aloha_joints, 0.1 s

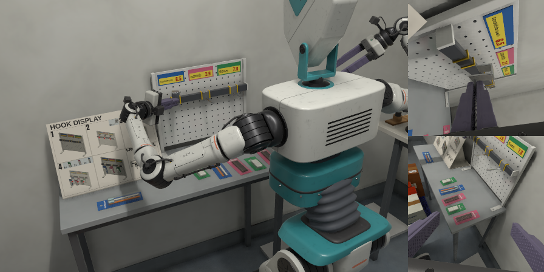R joints -37 70 95 125 -50 96 -15, 288 -336 397, 53 58 -63, 76 -65 3, 128. L joints 47 48 -25 77 -59 62 18, 624 223 287, 46 -87 -17, -7 -23 97, 4. Torso joints 305. Base. Camera -649 733 804, 80 -40 -45, -47 -88 -6
[0.814, 0.830, -0.434, 1.338, -1.024, 1.086, 0.321, 0.03, -0.647, 1.214, 1.666, 2.175, -0.867, 1.667, -0.265, 1.00, 0.305, 0.000, 0.000, 0.000]

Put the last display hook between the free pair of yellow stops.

[0.840, 0.801, -0.472, 1.333, -1.056, 1.006, 0.442, 0.00, -0.647, 1.214, 1.666, 2.176, -0.866, 1.667, -0.265, 1.00, 0.305, 0.000, 0.000, 0.000]
